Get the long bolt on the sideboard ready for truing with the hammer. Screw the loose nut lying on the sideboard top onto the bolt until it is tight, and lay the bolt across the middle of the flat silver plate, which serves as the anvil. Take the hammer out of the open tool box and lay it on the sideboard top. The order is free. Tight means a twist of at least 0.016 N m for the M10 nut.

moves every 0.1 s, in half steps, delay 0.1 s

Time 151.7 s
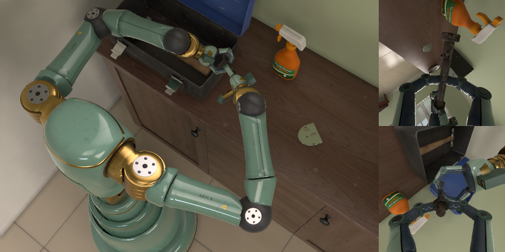C569 R516766388477552582450421536013t500487584i500511584e525762292 L515773395581558488553437557003t500509584i500495584e424762425

R495500498474556585500
R497498499476556584500
R497498499476556586500
R497498499475556587500
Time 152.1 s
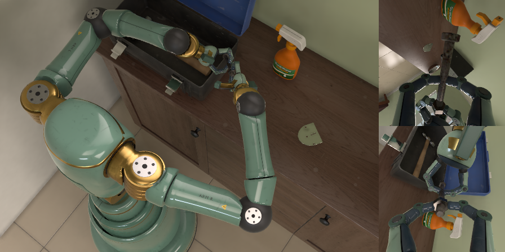C569 R515767388477553582525422557013t500487584i500511584e525762292 L515773395581558488553437557003t500509584i500495584e424762425

R496498500475556587500
R496498500476556586500
R497498499476554584500
R497498499476554584500
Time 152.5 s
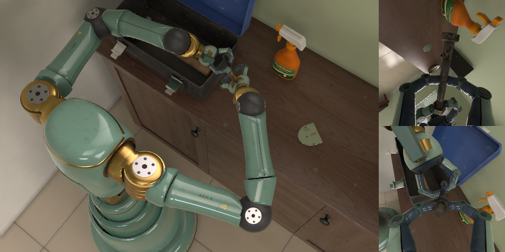C569 R515767388477553582585470544012t500487584i500510584e525762292 L515773395581558488553437557003t500509584i500495584e424762425

R496498500476556586500
R495498498476556586500e501492502
R496498497475556587500
R497498499474556585500
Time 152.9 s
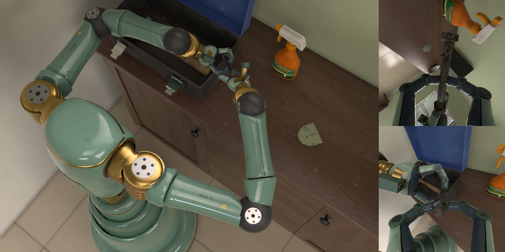C569 R515767388477552582593535504012t500487584i500510584e525761292 L515773395581558488553437557003t500509584i500495584e424762425

R497498499476556584500
R497498499476556586500
R497498499478552581500t500506497i500492496
R496498500486532551500t500502499i500497499
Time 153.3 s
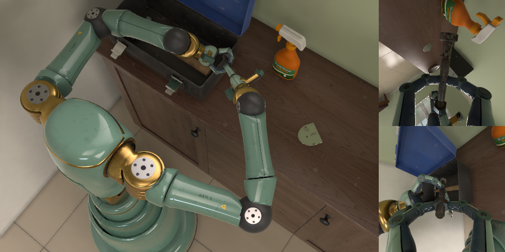C569 R515767388477553582547580462012t500487584i500510584e524761292 L515773395581558488553438557003t500509584i500495584e424762425

R496498500495512518500t500499500i500501500
Rt500497500i500503500
Rt500495500i500504499
Rt500493500i500507500
